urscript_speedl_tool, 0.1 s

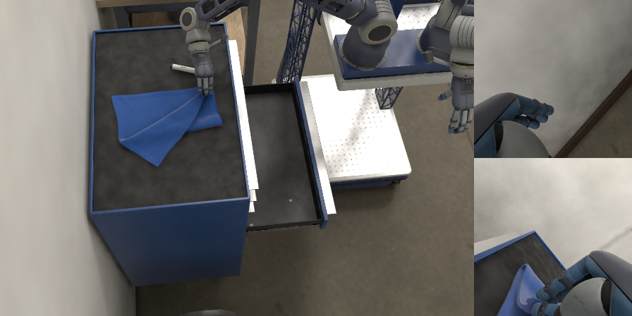R -46 1304 927, 8 90 -42, 15 -43 -89, 1, tips 12 29 104, 17 43 106, 4 43 106, -11 38 102. L 579 1082 710, 0 100 0, -12 0 99, 81, tips 13 10 103, 18 -89 104, 3 -89 105, -11 -90 102. Camera 1745, 3 88 47, 100 -3 0

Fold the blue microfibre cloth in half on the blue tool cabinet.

speedl(in_tool([0.000, -0.048, 0.054, 0.00, 0.00, 0.00]), a=5) # right
rq_move(255) # right
set_thumb([0.000, 0.000, 0.000]) # right
set_index([0.000, 0.000, 0.000]) # right
set_middle([0.000, 0.000, 0.000]) # right
set_ring([0.000, 0.000, 0.000]) # right
speedl(in_tool([0.000, 0.000, 0.000, 0.00, 0.00, 0.00]), a=5) # left
rq_move(0) # left
set_thumb([0.000, 0.000, 0.000]) # left
set_index([0.000, 0.000, 0.000]) # left
set_middle([0.000, 0.000, 0.000]) # left
set_ring([0.000, 0.000, 0.000]) # left
